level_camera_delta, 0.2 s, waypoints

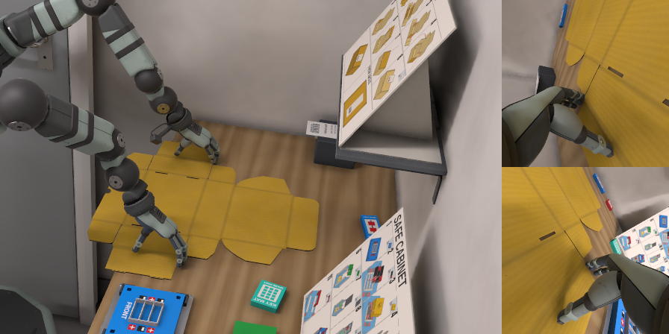R -97 1018 1193, -9 99 -13, 99 7 -13, 81, tips 13 -10 103, 18 90 104, 4 93 105, -11 90 102. L -42 1018 1592, -4 95 32, -99 -7 11, 81, tips 13 10 103, 19 -92 103, 4 -89 105, -11 -90 102. Base. Camera 1812, 6 54 84, 99 -10 0

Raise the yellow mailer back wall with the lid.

R500471497500500502500t500500500i500499500m500491502 L502471504500500502500t500500500i501507503m500499500 B500500500
